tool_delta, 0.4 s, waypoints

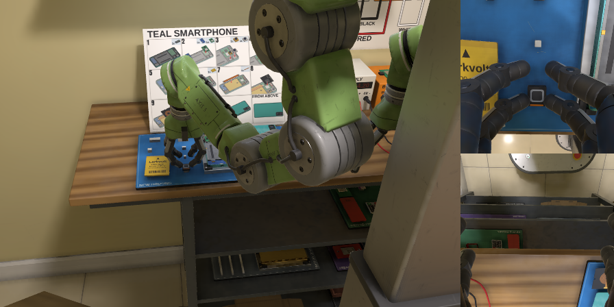R 346 553 792, 0 100 0, -98 0 -18, 126, tips 18 -74 147, 18 74 147, -18 74 147, -18 -74 147. L -106 653 933, -2 99 17, 99 0 14, 13, tips 18 14 147, 18 -15 147, -18 -15 147, -18 15 147. Camera 691, 1 56 83, 100 -2 0

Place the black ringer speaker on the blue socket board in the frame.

R500500500 L500500499501500499487t500489500i500508500m500509500r500496500
